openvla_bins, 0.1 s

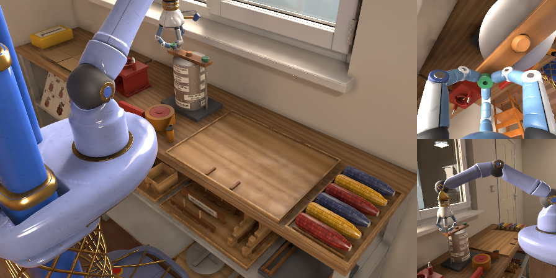R -130 -342 1524, 2 81 59, -50 52 -69, 22, tips 0 -21 131, 15 9 131, -16 8 132. Base. Camera 1591, -2 -81 -59

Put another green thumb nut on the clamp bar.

128 128 129 128 128 128 12 128 128 128 128 128 128 128 128 128 128 128 128
